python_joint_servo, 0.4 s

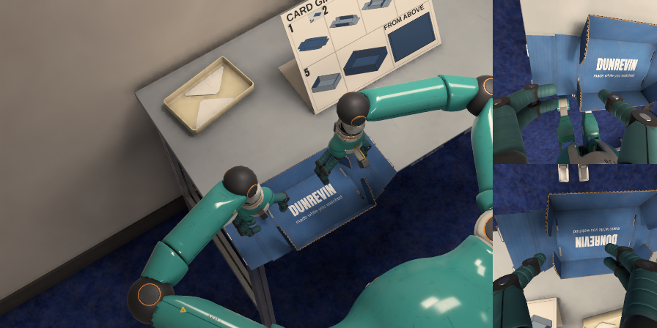R joints 108 62 -61 110 99 -93 -15, 470 -113 125, 0 10 -99, 2 99 10, 89, tips 0 -54 146, 12 53 147, -12 53 147. L joints 113 67 -72 114 -77 79 -19, 464 106 107, 0 -19 -98, -2 -98 19, 59, tips 0 44 144, 12 -31 132, -12 -31 132. Torso joints 380. Base. Camera -219 395 1676, 46 -18 -87, -52 -85 -10
right.servo_j([1.879, 1.087, -1.062, 1.928, 1.732, -1.632, -0.265])
right.gripper.move(0.089)
right.move_thumb(0.000, -0.054, 0.146)
right.move_index(0.012, 0.053, 0.147)
right.move_middle(-0.012, 0.053, 0.147)
left.servo_j([1.969, 1.177, -1.263, 1.986, -1.346, 1.387, -0.337])
left.gripper.move(0.059)
left.move_thumb(0.000, 0.044, 0.144)
left.move_index(0.012, -0.031, 0.132)
left.move_middle(-0.012, -0.031, 0.132)
torso.move(0.380)
base.move(0.000, 0.000, 0.000)

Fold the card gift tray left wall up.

right.servo_j([1.889, 0.907, -1.190, 1.809, 1.607, -1.625, -0.229])
right.move_thumb(0.000, -0.054, 0.145)
right.move_index(0.012, 0.053, 0.146)
left.servo_j([1.682, 1.546, -1.196, 2.185, -1.231, 1.060, -0.627])
left.gripper.move(0.037)
left.move_thumb(0.000, 0.031, 0.135)
left.move_index(0.012, -0.028, 0.130)
left.move_middle(-0.012, -0.026, 0.129)
